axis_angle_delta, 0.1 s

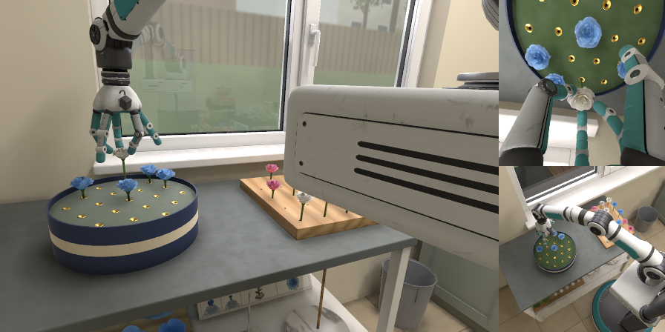R 747 190 183, 2 0 -100, 86 51 1, 38, tips 0 -27 146, 89 -29 145, 17 22 146, -15 22 146, -96 -31 142. Base. Camera 8 370 347, 76 -59 -28, -61 -79 3

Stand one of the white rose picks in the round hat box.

position: 0.0 0.0 -0.5; gripper: 2.4; thumb: 0.0 0.5 -0.2; index: 0.0 0.0 0.0; middle: -0.2 -0.4 -0.2; ring: 0.2 -0.4 -0.1; little: 0.0 0.0 0.0
